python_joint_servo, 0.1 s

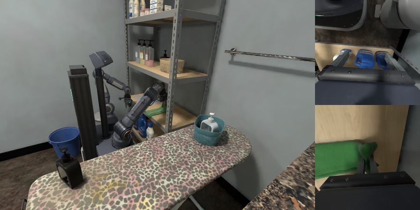R joints -17 45 25 66 -47 73 136, 586 -3 586, 32 0 -95, 95 0 32, 13. L joints -20 -6 -21 131 -27 57 15, 281 262 487, 0 0 -100, 0 100 0, 110. Torso joints 19. Camera -237 -1126 1197, 50 77 -41, 85 -53 4
right.servo_j([-0.290, 0.781, 0.445, 1.159, -0.820, 1.270, 2.377])
right.gripper.move(0.013)
left.servo_j([-0.351, -0.104, -0.365, 2.295, -0.469, 0.993, 0.257])
left.gripper.move(0.110)
torso.move(0.019)

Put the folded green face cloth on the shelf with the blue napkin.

right.servo_j([-0.292, 0.831, 0.437, 1.069, -0.816, 1.294, 2.333])
right.gripper.move(0.008)
